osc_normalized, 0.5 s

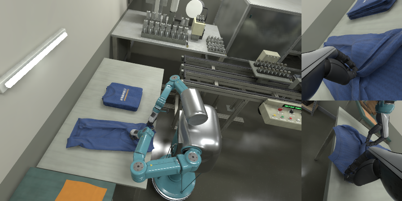R 348 -157 29, 0 0 -100, 49 87 0, 0, tips 15 38 125, 21 51 126, 3 47 124. L 456 12 43, -1 0 -100, -93 37 1, 0, tips 15 -48 120, 23 -55 124, 3 -53 124. Base. Camera 378 682 1219, 1 -69 -73, -98 -15 13

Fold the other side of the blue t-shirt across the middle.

[0.000, 0.000, 0.000, 0.000, 0.000, 0.000, 1.00, 0.000, 0.000, 0.000, 0.000, 0.000, 0.000, 0.000, 0.000, 0.000, 0.014, 0.008, -0.045, 0.000, 0.000, 0.000, 1.00, 0.000, 0.000, 0.000, 0.000, 0.000, 0.000, 0.000, 0.000, 0.000, 0.000, 0.000, 0.000]
